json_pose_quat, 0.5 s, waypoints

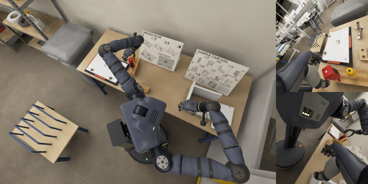R 347 -15 306, 0 0 -100, -68 73 0, 68, tips 15 5 124, 21 88 125, 4 88 125, -13 88 122, -28 90 109. L 161 639 254, -2 -1 -100, 98 -19 -2, 65, tips 15 -7 124, 21 -87 125, 4 -87 125, -12 -88 122, -27 -87 110. Base. Camera 39 -175 1282, 5 41 -91, 92 -37 -11
{"right": {"position": [0.347, -0.015, 0.306], "rotation": [0.002, -0.367, 0.930, 0.000], "gripper": 0.068, "thumb": [0.015, 0.005, 0.124], "index": [0.021, 0.088, 0.125], "middle": [0.004, 0.088, 0.125], "ring": [-0.013, 0.088, 0.122], "little": [-0.028, 0.090, 0.109]}, "left": {"position": [0.161, 0.639, 0.254], "rotation": [0.002, -0.771, -0.637, 0.010], "gripper": 0.065, "thumb": [0.015, -0.007, 0.124], "index": [0.021, -0.087, 0.125], "middle": [0.004, -0.087, 0.125], "ring": [-0.012, -0.088, 0.122], "little": [-0.027, -0.087, 0.110]}, "base": [0.000, 0.000, 0.000]}

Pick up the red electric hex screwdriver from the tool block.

{"right": {"position": [0.347, -0.014, 0.306], "gripper": 0.069, "index": [0.021, 0.089, 0.126], "middle": [0.004, 0.089, 0.125]}, "left": {"position": [0.162, 0.634, 0.225], "rotation": [0.008, -0.771, -0.636, 0.002], "gripper": 0.066, "thumb": [0.015, -0.006, 0.124], "middle": [0.004, -0.086, 0.125], "ring": [-0.012, -0.087, 0.122], "little": [-0.028, -0.089, 0.109]}}
